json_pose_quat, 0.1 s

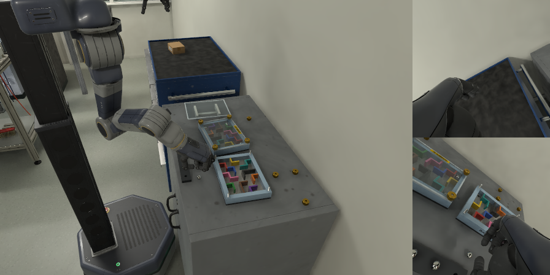R 271 -409 47, 0 0 -100, 95 -31 0, 10, tips 17 29 106, 18 64 107, 6 43 72, -9 40 64, -21 39 58. L 398 311 383, 0 0 -100, -100 0 0, 96, tips 15 12 123, 21 -106 124, 4 -106 125, -13 -107 122, -28 -104 102. Base. Camera 17 -979 643, 36 72 -60, 90 -44 0
{"right": {"position": [0.271, -0.409, 0.047], "rotation": [0.001, 0.808, 0.589, 0.000], "gripper": 0.010, "thumb": [0.017, 0.029, 0.106], "index": [0.018, 0.064, 0.107], "middle": [0.006, 0.043, 0.072], "ring": [-0.009, 0.040, 0.064], "little": [-0.021, 0.039, 0.058]}, "left": {"position": [0.398, 0.311, 0.383], "rotation": [0.001, 0.707, -0.707, -0.001], "gripper": 0.096, "thumb": [0.015, 0.012, 0.123], "index": [0.021, -0.106, 0.124], "middle": [0.004, -0.106, 0.125], "ring": [-0.013, -0.107, 0.122], "little": [-0.028, -0.104, 0.102]}, "base": [0.000, 0.000, 0.000]}

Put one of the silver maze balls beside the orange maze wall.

{"right": {"gripper": 0.012, "thumb": [0.017, 0.028, 0.106], "index": [0.018, 0.066, 0.107], "middle": [0.006, 0.043, 0.075], "ring": [-0.009, 0.040, 0.066], "little": [-0.021, 0.039, 0.060]}, "left": {"rotation": [0.000, 0.707, -0.707, -0.001]}}
